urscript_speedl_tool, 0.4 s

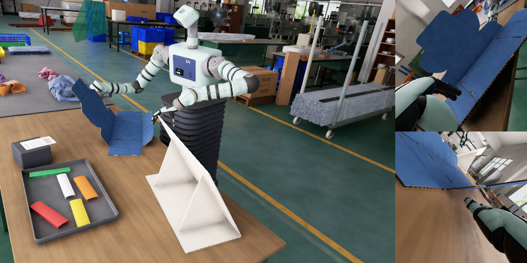R -519 684 1641, 9 96 -26, 33 -28 -90, 25, tips 47 87 62, 22 121 81, 4 129 85. L -114 560 1326, -14 99 0, 99 14 2, 81, tips 13 11 103, 18 -89 104, 4 -90 106. Base. Camera 1462, 4 40 91, 100 -10 0

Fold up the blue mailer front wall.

speedl(in_tool([-0.069, 0.037, 0.014, 0.01, 0.02, -0.05]), a=5) # right
rq_move(177) # right
set_thumb([0.000, 0.000, 0.000]) # right
set_index([0.000, 0.000, 0.000]) # right
set_middle([0.000, 0.000, 0.000]) # right
speedl(in_tool([0.000, 0.000, 0.000, 0.00, 0.00, 0.00]), a=5) # left
rq_move(2) # left
set_thumb([0.000, 0.000, 0.000]) # left
set_index([0.000, 0.000, 0.000]) # left
set_middle([0.000, 0.000, 0.000]) # left
set_base([-0.063, 0.027, -0.050])
